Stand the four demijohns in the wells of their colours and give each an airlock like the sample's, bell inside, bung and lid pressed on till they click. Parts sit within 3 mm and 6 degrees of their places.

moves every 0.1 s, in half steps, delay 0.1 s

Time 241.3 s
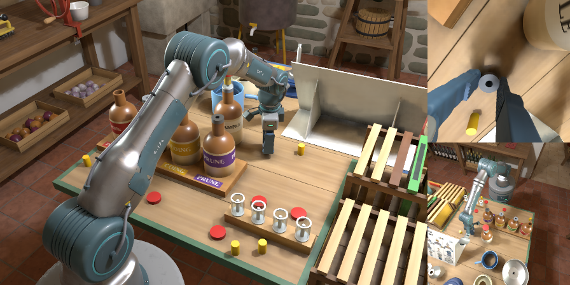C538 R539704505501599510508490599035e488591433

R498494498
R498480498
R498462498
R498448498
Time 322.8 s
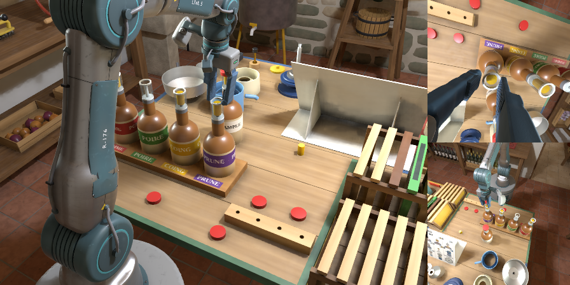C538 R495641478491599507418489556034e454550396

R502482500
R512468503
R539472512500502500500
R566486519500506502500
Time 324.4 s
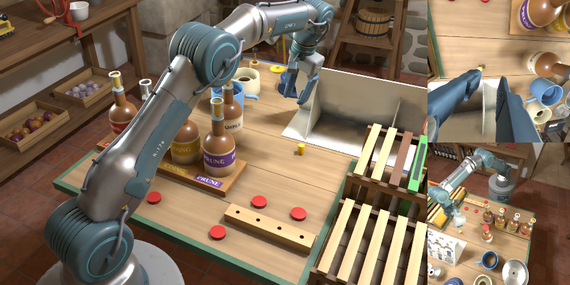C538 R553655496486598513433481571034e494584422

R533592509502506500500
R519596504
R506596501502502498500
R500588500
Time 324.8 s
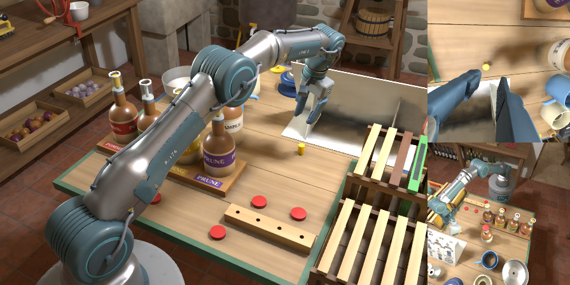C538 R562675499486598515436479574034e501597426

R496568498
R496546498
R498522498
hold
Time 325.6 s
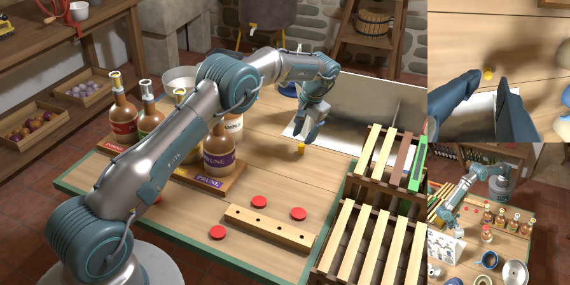C538 R562692499487598516436479574034e503602427

R500528496
R500542498
R500544498
R498538496
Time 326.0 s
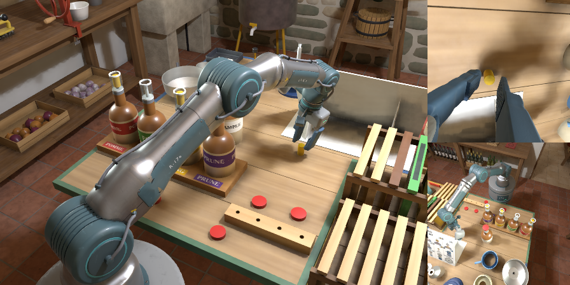C538 R562699499486598515436479574034e504604428

R498522496500500500484
R500510496
R502500496
hold
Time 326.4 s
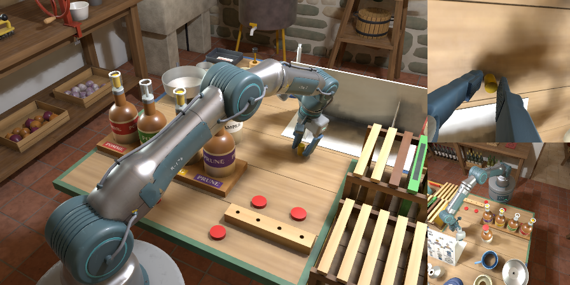C538 R563704498486598515436479574023e505607429

hold
R498498498502500500492
hold
R498494498
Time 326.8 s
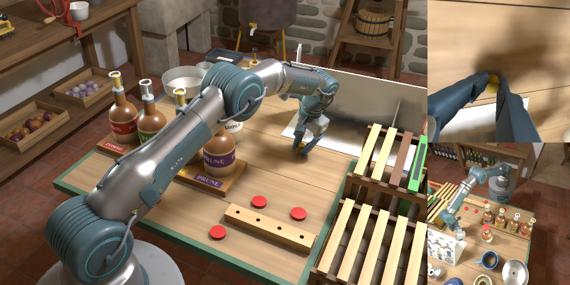C538 R563704498486598516436479574021e505607428

R498480498
R498462498
R498448496
R498448496
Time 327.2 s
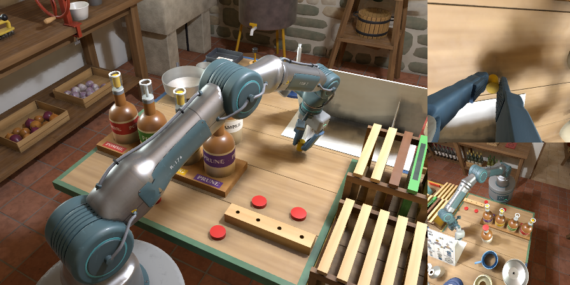C538 R563700498486598516436479574021e504605428

R498466498
R498488498498500500500
hold
hold
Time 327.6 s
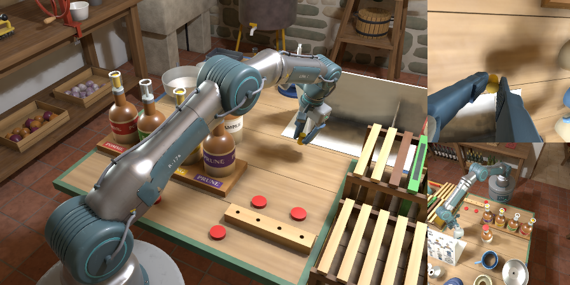C538 R563693498486598515436479574021e503602427

R498476498
R498450498
R496420498
R494400499
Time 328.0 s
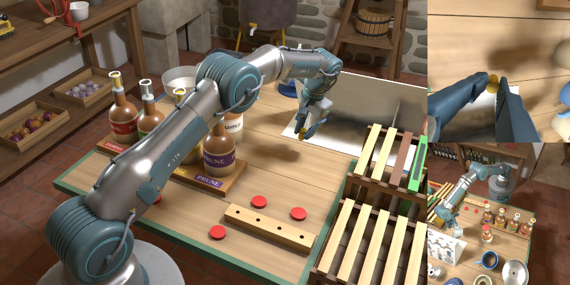C538 R563687498487598516436479574021e503601426

R484388500500496500500
R470390501500494500500
R452396503498490498500
R434406503498486498500
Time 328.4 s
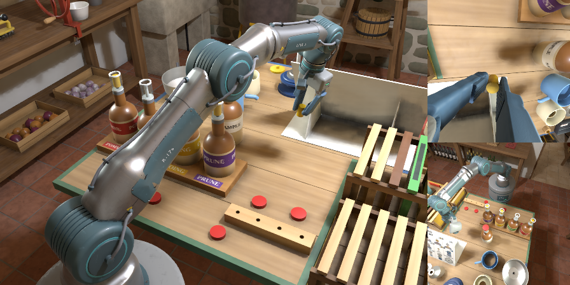C538 R560667499487598516435480573021e499592424

R416422505498484498500
R404438506496484498500
R394454507496484498500
R390464510498484498500
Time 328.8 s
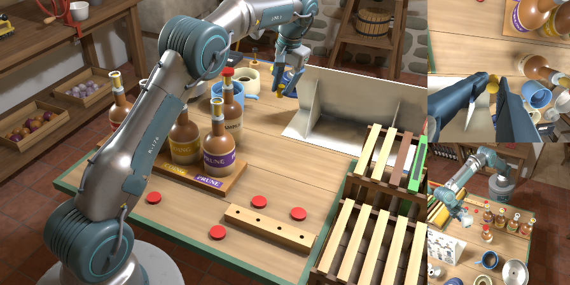C538 R543650500487598512426482565021e487579422

R388470508498482498500
R388470508498482498500
R388470508498482498500
R388470508498482498500
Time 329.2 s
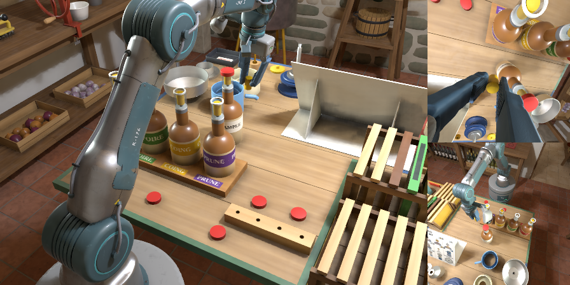C538 R516643503488599508417486554021e473567419

R388472508498482498500
R388472508498482498500
R388470508498482498500
R388470508498482496500
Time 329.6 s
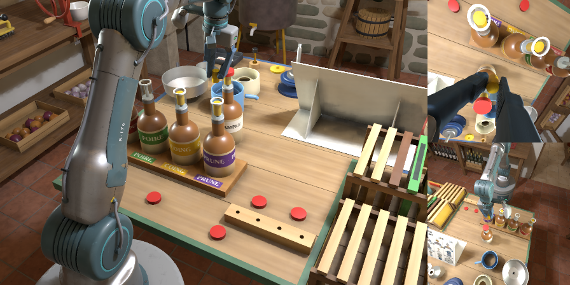C538 R492637505490599505410489543021e460561416

R390472508498482496500
R388472508498482498500
R388474510498484500500
R388476510500484498500
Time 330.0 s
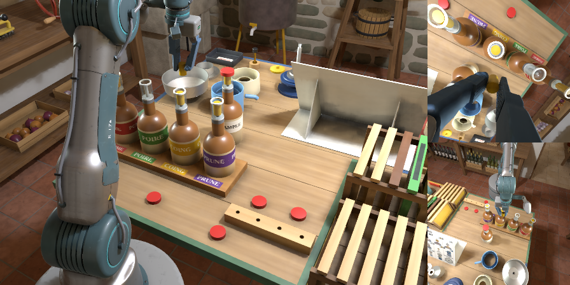C538 R468631507492600502405492530021e449557414

R390484508500486498500
R398494507500488498500
R426510504500492500500
R456522503
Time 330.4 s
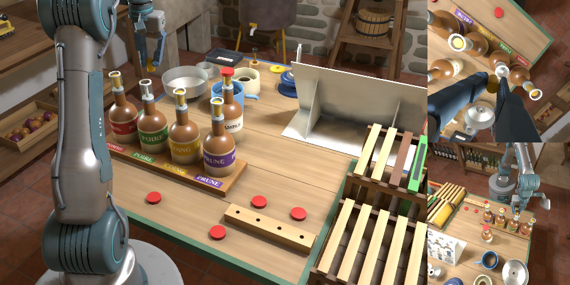C538 R446629509495600501402495521021e440556414

R482518500
hold
hold
hold
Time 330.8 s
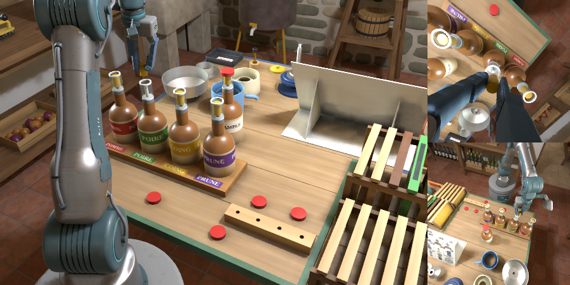C538 R442633510494600501402494520021e439556415

hold
hold
R502498498
hold
R502498498
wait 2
R499506492
R499514488
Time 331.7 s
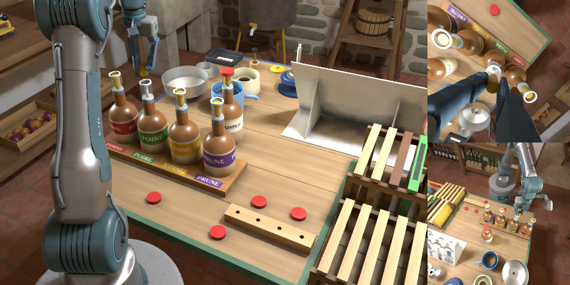C538 R443633510494600501402494520021e439556415

R501516488
R501516492
R499516494
R500514496500500500507
